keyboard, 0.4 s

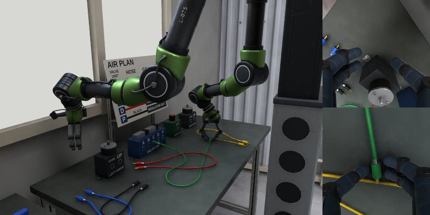R 246 497 1272, 0 100 1, -93 -1 36, 23, tips 0 -20 144, 12 20 146, -12 20 146. L -323 371 923, -1 100 1, -15 -1 99, 45, tips 0 32 146, 12 -30 147, -12 -30 147. Base. Camera 516, 0 25 97, 100 2 0

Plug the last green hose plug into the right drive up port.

R> x5 thumb 0 5 0 index 0 -6 -1 middle 0 -6 -1
